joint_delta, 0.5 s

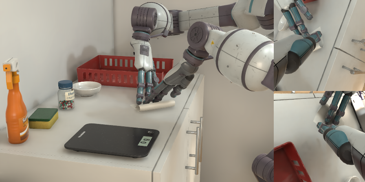R joints 89 71 -49 123 -101 76 150, 635 -332 825, 16 -36 -92, 34 90 -29, 35, tips 73 128 92, 38 178 119, 6 190 125. L joints 109 30 -74 119 64 -79 1, 637 -62 814, 22 25 -94, -22 95 20, 35, tips 72 -128 92, 38 -178 119, 6 -189 126. Torso joints 274. Camera 1341 925 1259, -47 -83 -30, -87 49 -1

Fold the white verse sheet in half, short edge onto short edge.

R493505499508484487503499t500500500i500500500m500499501 L501499499499501498499500t500500500i500500500m500501501
